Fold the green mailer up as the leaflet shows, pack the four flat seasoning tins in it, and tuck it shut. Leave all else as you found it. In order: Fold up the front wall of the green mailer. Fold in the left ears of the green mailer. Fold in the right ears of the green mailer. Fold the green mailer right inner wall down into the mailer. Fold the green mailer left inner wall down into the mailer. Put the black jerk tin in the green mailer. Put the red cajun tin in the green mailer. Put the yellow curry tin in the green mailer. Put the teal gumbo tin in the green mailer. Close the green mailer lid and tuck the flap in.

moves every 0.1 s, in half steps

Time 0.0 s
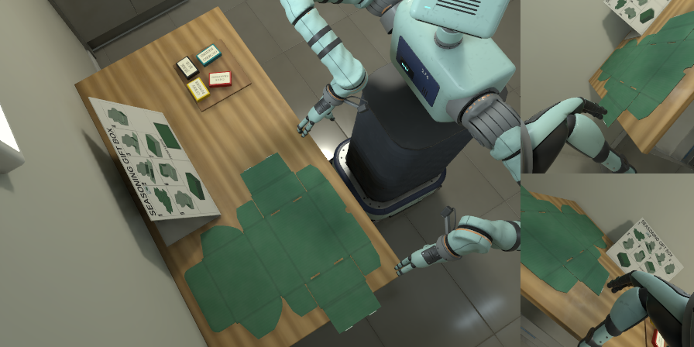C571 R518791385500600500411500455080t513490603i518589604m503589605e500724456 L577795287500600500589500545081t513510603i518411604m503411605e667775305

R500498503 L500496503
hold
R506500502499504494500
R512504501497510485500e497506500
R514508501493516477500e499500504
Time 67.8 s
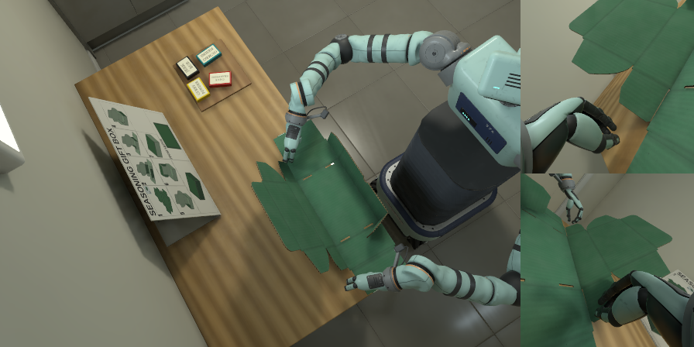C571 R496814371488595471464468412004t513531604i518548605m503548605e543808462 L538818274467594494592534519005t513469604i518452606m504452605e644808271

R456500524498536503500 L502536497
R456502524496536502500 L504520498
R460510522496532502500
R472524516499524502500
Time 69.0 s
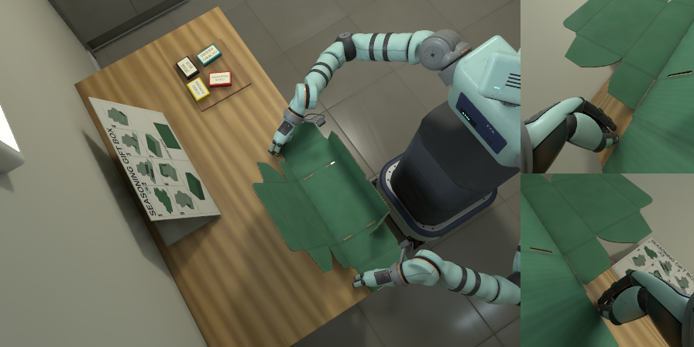C571 R488824379478594473438465430000t513537603i518548606m503548605e547813468 L546823277467594492592534520003t513467604i518452606m504452605e651812270

R512496501500500500500t500490503 L523494510t500505501
R500482497t501489503 L506478502
R494466495t501490502 L492462497t500504501
R491456493t500498500 L489456494t500499500
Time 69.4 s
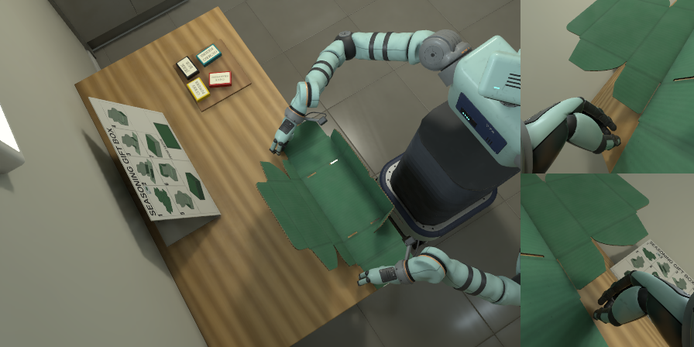C571 R488820379478594473438465430008t513527606i518548606m503548605e546812468 L547819278467594492592534520008t513472605i518452606m504452605e651810269

R492460494t500503499e486488479 L494460495
R497476498 L500476497
Rt500503499
hold
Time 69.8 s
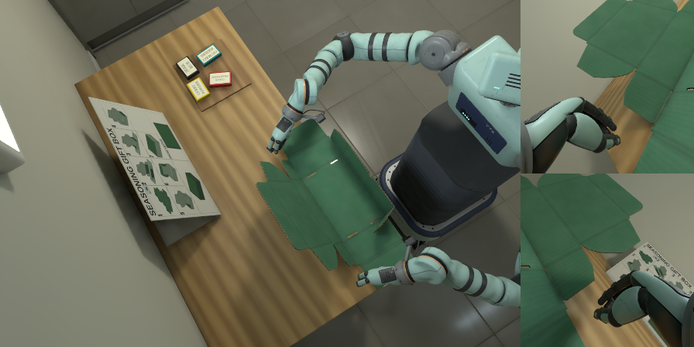C571 R487815378478594473438465430005t513530604i518548606m503548605e544810466 L546814277467594492592534520006t513470605i518452606m504452605e650807268

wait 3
L503496502
R500498500 L503496505
hold
L502496501
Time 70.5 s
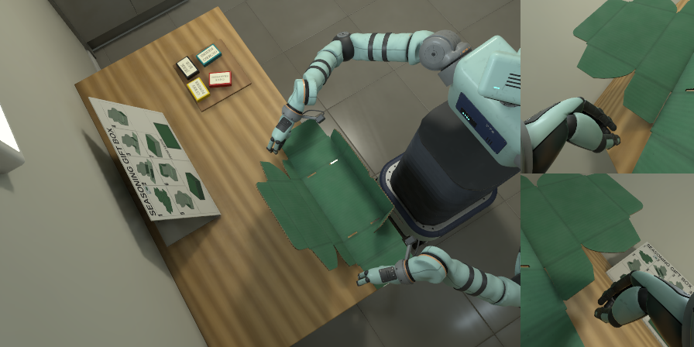C571 R487816378478594473438465430005t513531604i518548606m503548605e544810466 L546814278467594492592534520006t513470605i518452606m504452605e650807268

hold
hold
R514496496502492501500 L500500500504508501500
R527494488504476501500 L495504496507518501500
R535492484506468499500 L493504492509524502500
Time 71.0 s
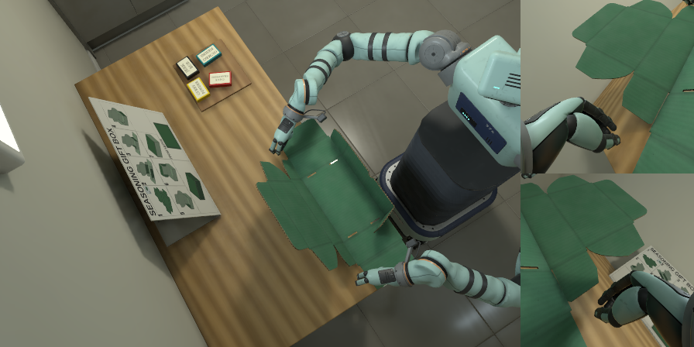C571 R489815376479594473444466424005t513531604i518548606m503548605e544809466 L545815277467594497593533515006t513470605i518452606m504452605e650807268

R540494485504466498500 L493504492510528503500
R540492485504464498500 L493504492510528503500
R537490486504464498500 L492504494509526505500
R537492486504464498500 L489504494509526505500
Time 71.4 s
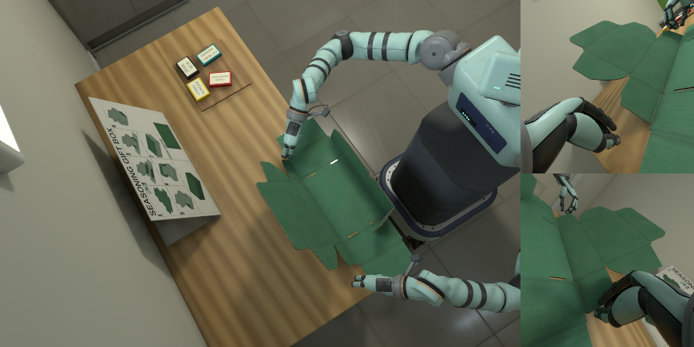C571 R498814373488595472466470411004t513531604i518548606m503548605e543807465 L543816276466593511594535498006t513470605i518452606m504452605e650807268

R537494486504464498500 L491504493510528503500
R538492484507464498500 L491504493510528503500
R538492484507466498500 L492504494510526503500
R538492481504466498500 L492504494510526503500
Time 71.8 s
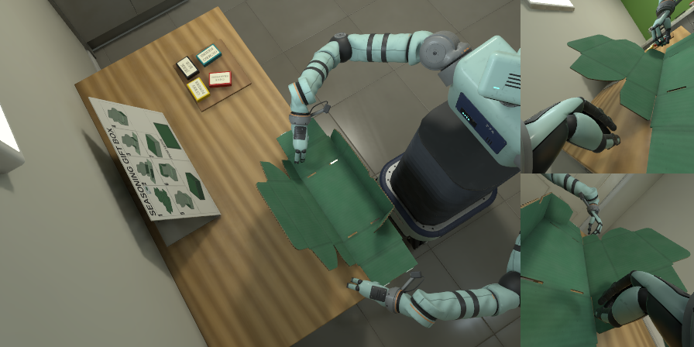C571 R506814369496597474491474404005t513531604i518548606m503548605e541805461 L541818275468591526591538481006t513470605i518452606m504452605e644808271

R537494478504464498500 L491504495508528503500
R537496476507466498500 L490506497508526503500
R541498471508466499500 L488504496510526503500
R541504461512466501500 L488504499510526503500
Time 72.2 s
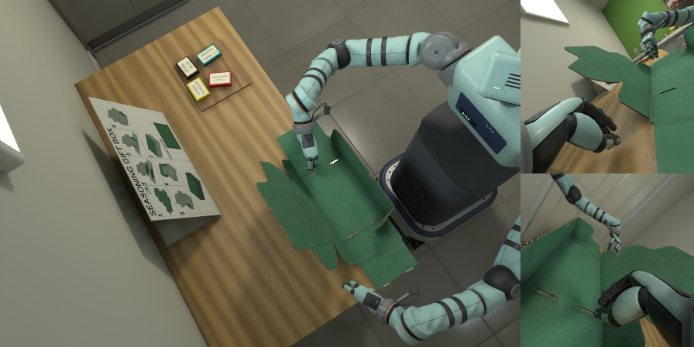C571 R514814364503598479517479404004t513531604i518548606m503548605e539804454 L538820274472588539584542466006t513470605i518452606m504452605e634807275

R539512444513468503500 L488504503509526502500
R537518427518474504500 L484504518506524502500
R531526415521478506500 L482504539504516501500
R528530423518484509500 L481502554503508500500
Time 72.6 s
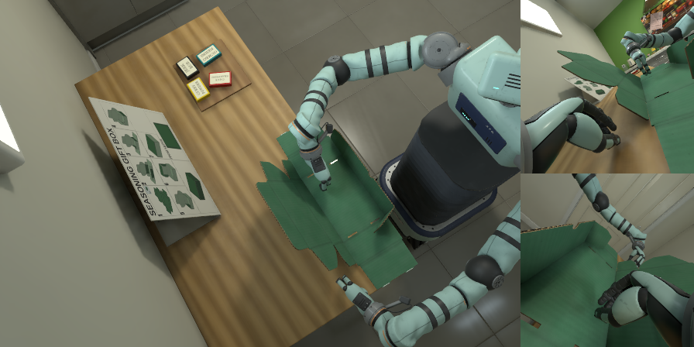C571 R521819348504600493537492408005t513531604i518548606m503548605e536801435 L534821278478585549576546454006t513470605i518452606m504452605e623802281

R525528443512490507500 L477500561500504500500
R514528470508494503500 L499498553
R505528491 L536498536
R503526500 L556500529500502503500
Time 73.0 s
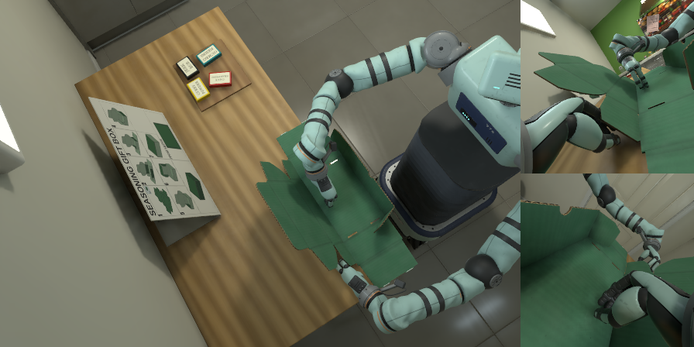C571 R524823340501600500543500410005t513530604i518547605m503548605e537800425 L535821289479585549575546453006t513470605i518452606m504452605e626808281

Rt500501500i500501500 L556504532501504508500
Ri500502500 L543496539498506516500i499501500
R497526500 L529484551493506522500
Rt501502501 L515474558489504527500
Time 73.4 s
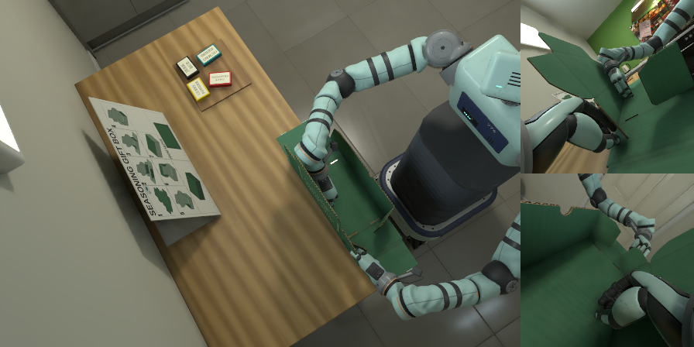C571 R525823340500600500543500410005t512529604i518547605m503548605e537800424 L544821296473584547570551449005t513470605i518453605m504452605e639818278

Rt501503501 L504470559489504527500
Ri500502501 L490478558491504524500
Ri500500501 L478494557495502519500i501498500
Ri500499500 L468506551497500513500
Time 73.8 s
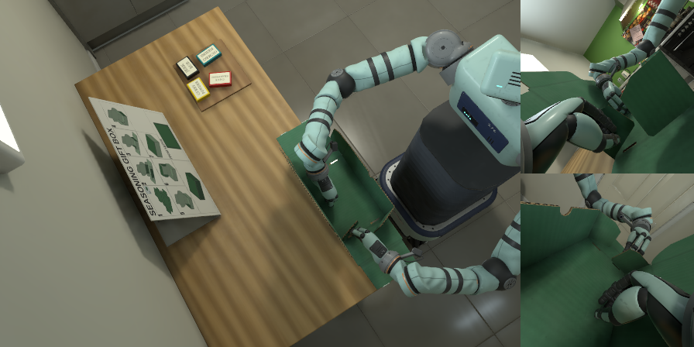C571 R525823340500600501543500410005t512530605i518549606m503548605e537800424 L543816311456580541557560444005t513470605i517453605m504453605e639824282

L458514543495496509500
Rt501503499 L465512528495496506500
L483506512
Lm499498501
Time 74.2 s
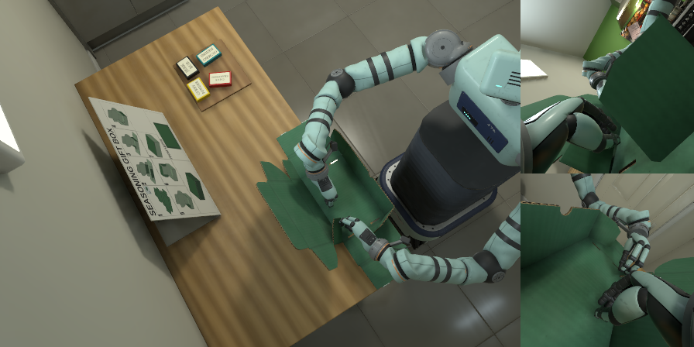C571 R524823341500600501543500410004t513531605i518547605m503548605e537800424 L537819317452579538555561443005t513470605i518452605m504453605e635826286

Rt501502499
hold
Ri500501500
L518494481502502497500
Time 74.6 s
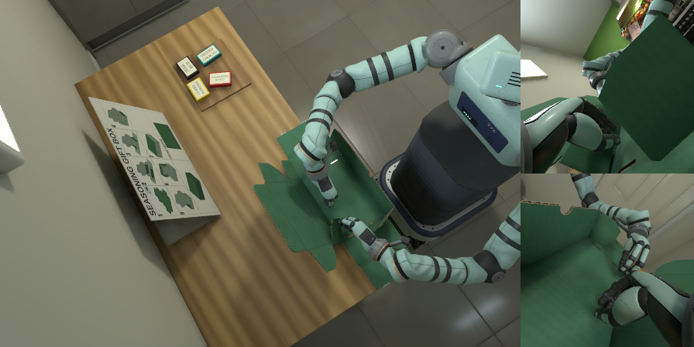C571 R524823340500600501543500410004t513530604i517547605m503548605e537800424 L537819317452579538555561443006t513470605i518452605m503452605e635826286

L546490452506504492500
Rt501503500 L564492436504504488500
L566496432500500487500m501500500
L575500444492496494500
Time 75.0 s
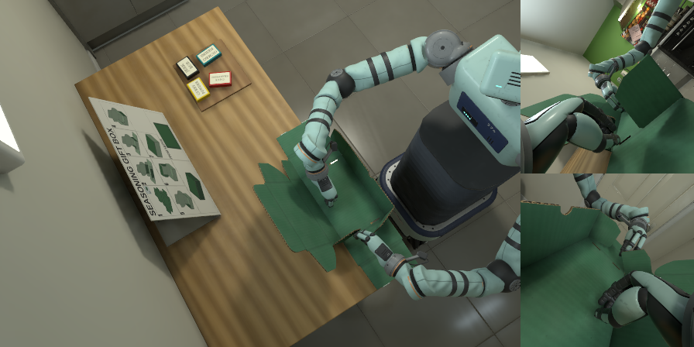C571 R524823341500600500543500410005t513530604i518547605m503548605e537800424 L549818305458581540559558443006t513470605i518452605m503451606e645824279

Ri501501501 L592502461485494503500m500501499
L597506493483502509500
L593510527484512513500m500501500
L559512554491516511500
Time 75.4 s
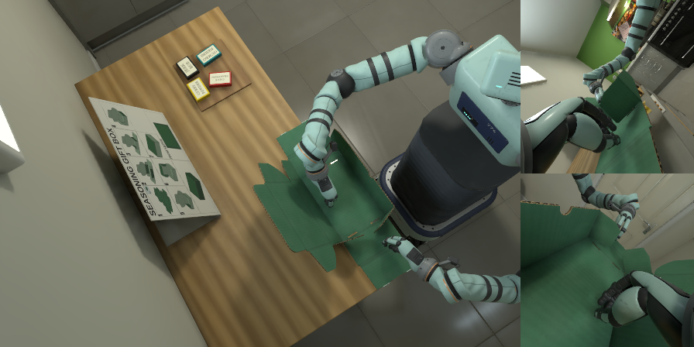C571 R524823340500600500543500410005t513530605i518547605m503548605e537800424 L567819302453583531556555438005t513470605i518452605m503452605e665827276

L511512567498514503500
Rt501504500i500502501 L470504558507516495500
L447492538519518489500
L444488532524518486500
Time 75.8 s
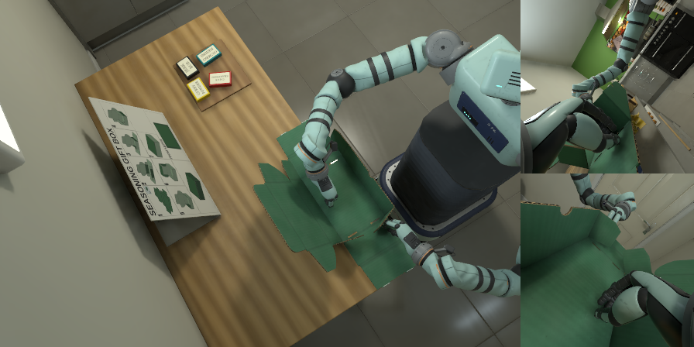C571 R524823341500600500543500410004t513531605i518547606m503548605e537800424 L566820315458581540547557433005t513470605i518452605m504453605e658828278

Rt501504499i500503500 L452494541521518486500
L464504556516516487500m500499500
Ri499503500 L479512565511510489500
L493510551506506492500
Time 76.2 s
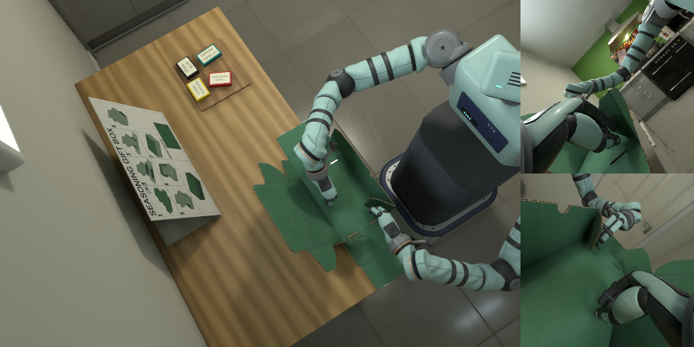C571 R524823341500600501543500410005t513531605i518548605m503548605e537800424 L559820326471579553546561435005t513470605i518453605m504452605e646828281

L498504522
hold
Rt501503499 Li500499501
Ri500501501
Li499499501
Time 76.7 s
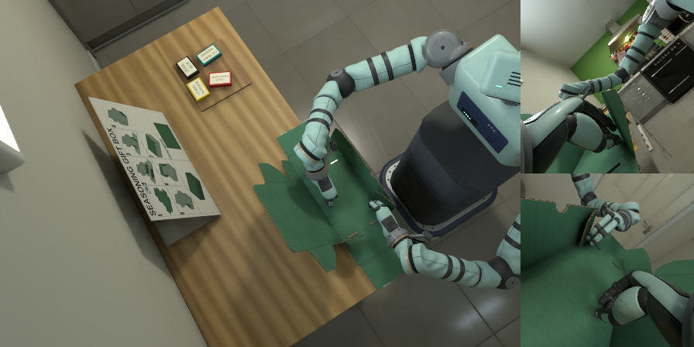C571 R524823341501600500543500410005t512530604i517548605m503548605e537800424 L559821331474579555546561435005t513470605i518452606m504452605e645828282

hold
Ri501501500
Li500499500
hold
hold
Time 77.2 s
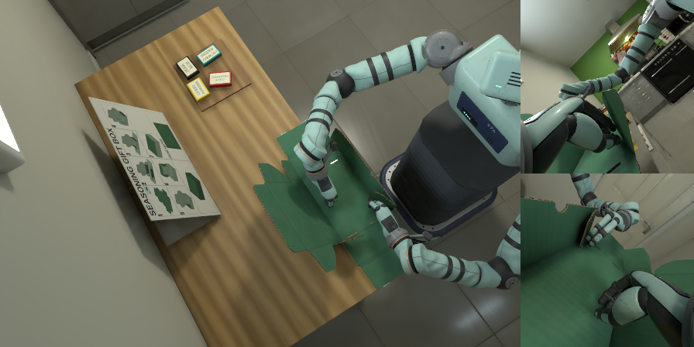C571 R524823340501600500543500410005t513530604i518548605m503548605e537800424 L559821331474579555546561435006t513470605i517452606m504452605e645828282

Rt501505499i500501501 Li501500500
hold
L497500498
hold
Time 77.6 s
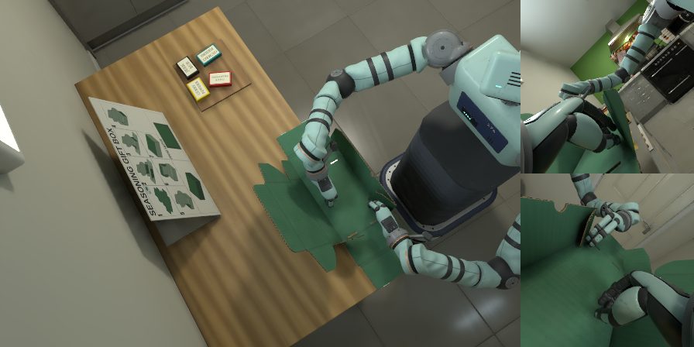C571 R524823340501600500543500410005t513530604i518547605m503548605e537800424 L558821330474579555546561435006t513470605i518452606m504452605e645828282

hold
Li500500499
hold
L499500494
Rt501506499 L502498466496496505500
L507494439493492509500i500501500
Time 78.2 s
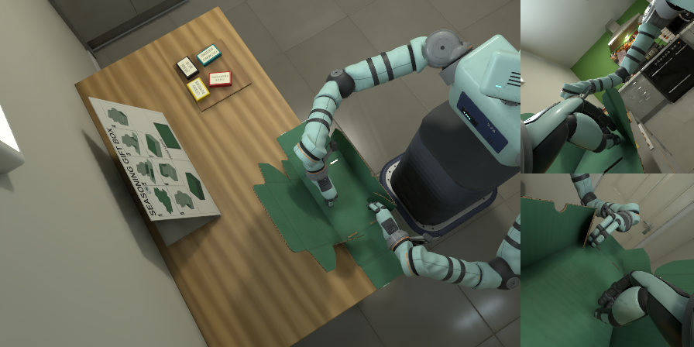C571 R524823340501600500543500410005t513530604i518547605m503548605e537800424 L558821327472579554546561435006t513470605i518452605m504452605e646828281

R500528500 L522494436489488511500
L533492442485486509500
L523474442486490502500
L504452440489494494500
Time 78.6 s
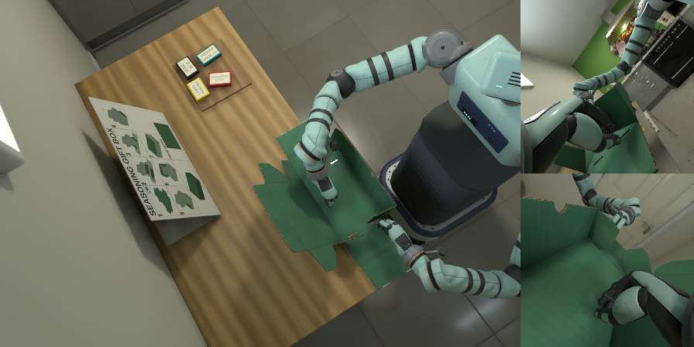C571 R524823340501600500543500410005t513530605i518547606m503548605e537800424 L564818313463582543548557433005t513470605i518453605m504452605e654825276

Rt501506499 L494440439493496487500
L492438443495498483500
Ri500502500 L493460464
L497486488
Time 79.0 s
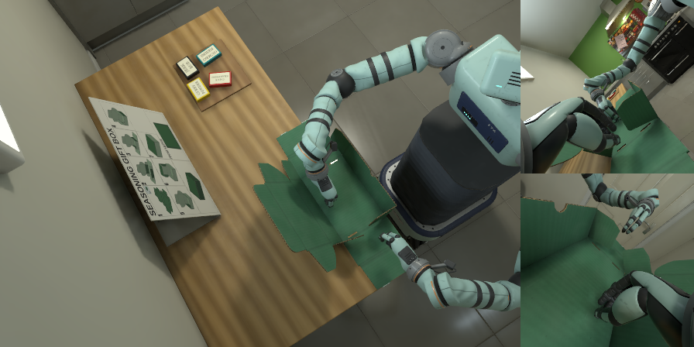C571 R524823340501600500543500410004t513531605i518548606m503548605e537800424 L563806302469587539554550432005t513470605i518453605m504452605e651812270

Rt500506498 L500498497498500499500
L498500499
hold
Ri501501500
hold
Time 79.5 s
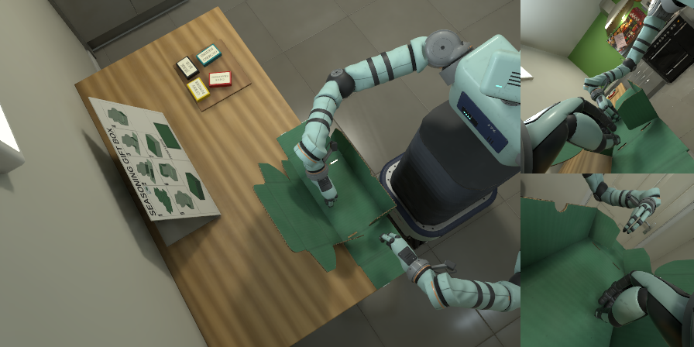C571 R524823341500600500543500410004t513531604i518548605m503548605e537800424 L563806302470587538554549432005t513470605i518453605m504452605e651811270

R500514500 L486482512494502495500
R500492500 L464452536483506486500
R495476519490502497500 L449442559475508480500
R487468556476506491500t500499500i499499500 L448456576470506479500
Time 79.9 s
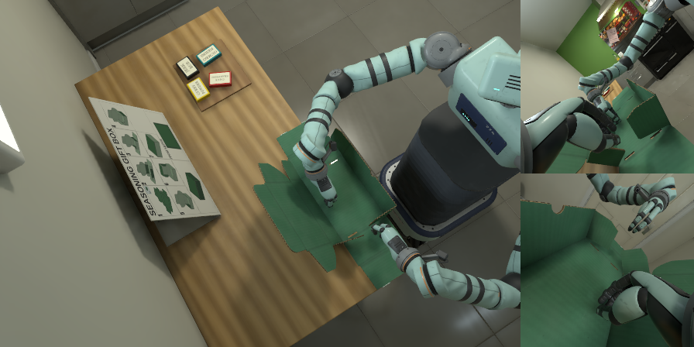C571 R524821341501600498542498409000t513536603i519549605m503548605e537800427 L556799308479593530555536425005t513470605i518453605m504452605e639800270

R484474582469508488500t500496501e507540587 L449476590469502481500e405438540
R483482589466508486500t500495501 L447496596469500481500e404450554
R476490588468508482500 L445520586472500481500
R469498588471510482500 L444546568475500483500
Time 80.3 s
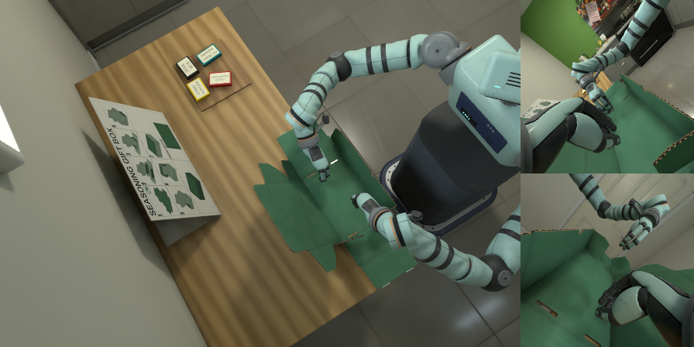C571 R521817356509597477537475410003t513532604i518548605m503548605e539808447 L546797325493599510557512419005t513470605i518453605m504452605e620787280

R459504587474512482500 L446566539483500489500
R449506587476514481500 L455582505491500495500
R440508583480518480500 L467586487
R431510575485520480500 L478578485
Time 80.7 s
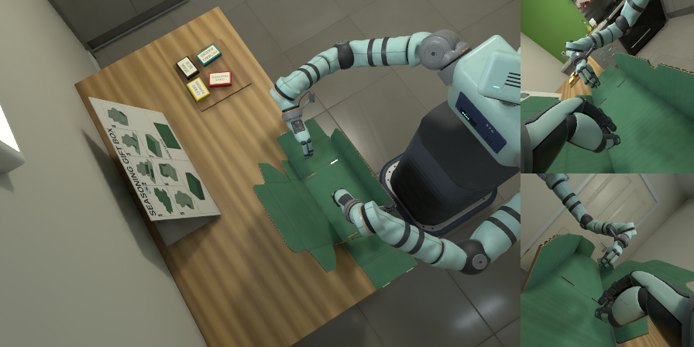C571 R509818377519587455520452415004t513531604i518548605m503548605e545814461 L534815330501600499557499418005t513470605i518453605m504452605e611791289

R424512545492522481500 L487562490
R416512500499526482500 L497546495
R413512465505528484500 L501528498
R413512449508530483500 L502520497
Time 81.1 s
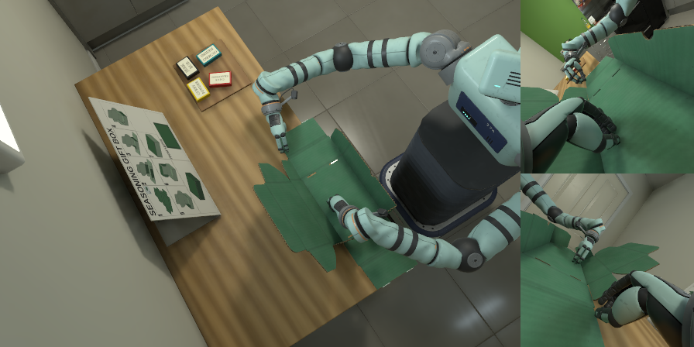C571 R493820381522583449500447415004t513531604i518548605m503548605e542811454 L532823329500600499557499418005t513470605i518453605m504452605e611796291

R434512438508522486500
R476510427508508493500
R513506432504496498500
R538502449503486500500
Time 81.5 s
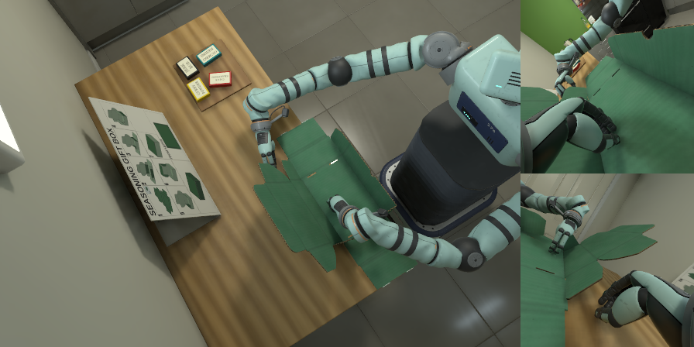C571 R484823366525583451488452413004t513531604i518548605m503548605e538806439 L532823329500600499557499418004t513469604i518453605m504452605e611796291

R549500480502478501500 Lt499500500
R554500519499474502500 Li500499501
R558496533493478505500
R565490521489484514500
